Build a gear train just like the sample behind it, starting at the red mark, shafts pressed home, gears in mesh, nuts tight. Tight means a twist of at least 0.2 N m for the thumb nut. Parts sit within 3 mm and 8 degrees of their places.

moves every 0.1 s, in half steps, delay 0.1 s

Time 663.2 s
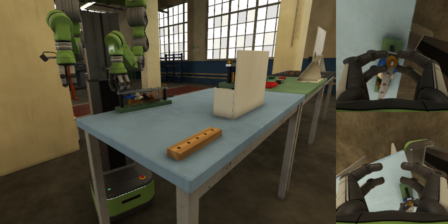C516 R397525450500600501460499592035t518474630i518525631m482525631r482475631e373485520 L438539491501600500426501568012t519514631i518486631m482486630r482514631e450505562

Lt500497500i500505500m500505500r500495500
L500498503t500497500i500505500m500505500r500495500
Lt500497500i500505500m500505500r500495500
Lt500496500i500505500m500505500r500495500
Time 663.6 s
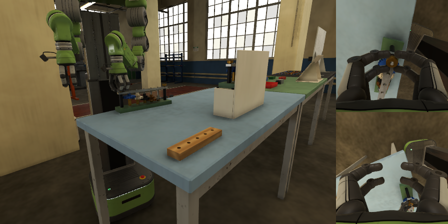C516 R397525450500600501460499592035t518474630i518525631m482525631r482475631e373485520 L438539491501600500426501568004t519511631i518491631m482490631r482510631e450504562

Lt500496500i500505500m500499500r500499500
Lt500496500m500499500r500501500
Lt500500499i500501499m500501499r500498499
Lt500499498i500504497m500506498r500495497
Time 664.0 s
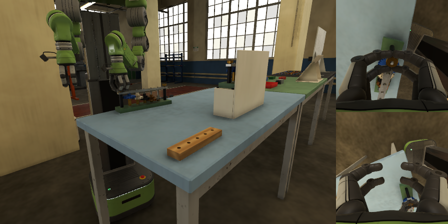C516 R397525450500600501460499592035t518474630i518525631m482525631r482475631e373485520 L438539491501600500426501568000t519508631i518494631m482491631r482508631e450504562

Lt500497497i500506495m500508496r500492496
hold
Li500505497
L499498502500506500500
L499498502500516500500i500506497
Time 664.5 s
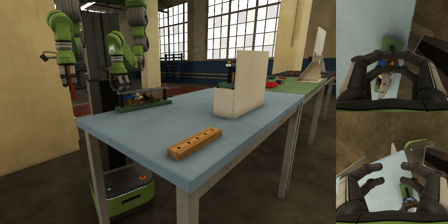C516 R397525450500600501460499592035t518474630i518525631m482525631r482475631e373485520 L438539491501600500427501569000t519507630i518495630m482494630r482506630e450504562

L500498503500530500500i500505497
L500498503500542500500
L499498502500552500500
L500500503500560500500i500506497m500506497r500494497
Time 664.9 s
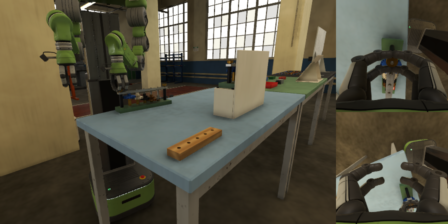C516 R397525450500600501460499592035t518474630i518525631m482525631r482475631e373485520 L438539491501600500446501584000t519507630i518495630m482494630r482506630e450503563

L500500503500564500500t500496498i500507496m500507496r500493496
L499498502500564500500i500508496m500507497r500493497
L499498502500564500500r500493496
L499498502500564500500
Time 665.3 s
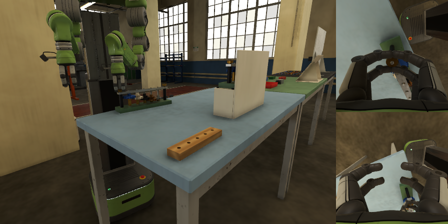C516 R397525450500600501460499592035t518474630i518525631m482525631r482475631e373485520 L438539491500600500496500600000t519507630i518495630m482495630r482505630e450502563

L500500503500564500500t500495498m500507496
L500500503500564500500
L499500502500564500500r500492496
L499500502500564500500
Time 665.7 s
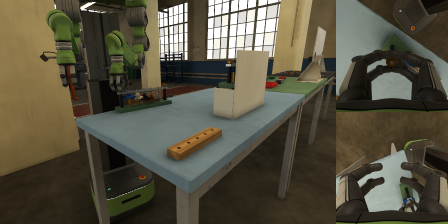C516 R397525450500600501460499592035t518474630i518525631m482525631r482475631e373485520 L438539491500600500543500590000t519506630i518495630m482496630r482505630e450500564

L500500503500564500500
L500500503500564500500
L499500502500560500500i500509495
L499500502500556500500
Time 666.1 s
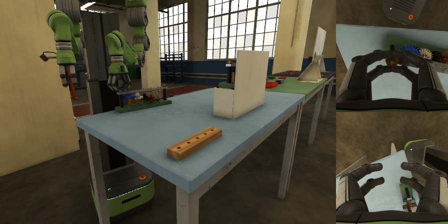C516 R397525450500600501460499592035t518474630i518525631m482525631r482475631e373485520 L438539491500600500576500565000t519506630i518495630m482495630r482505630e450498564

L500500503500548500500
L500500503498536499500
L499500502498522499500
L499498502500510500500t500497498i500506497m500505497r500494497
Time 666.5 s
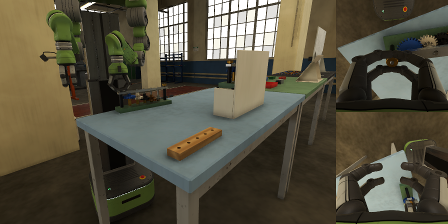C516 R397525450500600501460499592035t518474630i518525631m482525631r482475631e373485520 L438539491500600499593500538000t519506630i518495630m482495630r482505630e451497565

hold
Lt500496498i500507497
Li500507496
L500500503500506500500m500506496
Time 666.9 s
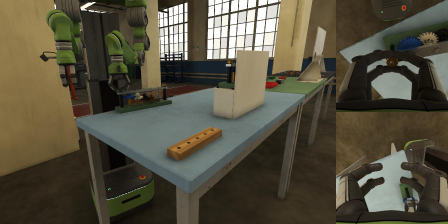C516 R397525450500600501460499592035t518474630i518525631m482525631r482475631e373485520 L438539491500600500594500535000t519507630i518495631m482495630r482505630e450497565

L500500503500518500500
L500498503500520500500r500493496
L500498503500512500500
Li500508496
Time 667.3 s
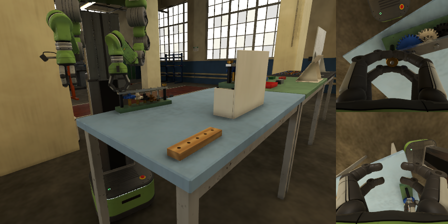C516 R397525450500600501460499592035t518474630i518525631m482525631r482475631e373485520 L438539491500600500597500525000t519506630i518495631m482495630r482505630e451496565

Lt500496497
Lm500507496
L499500502498506499500t499495497i500508495
L499500502498518499500r500492496
L500498503500530500500
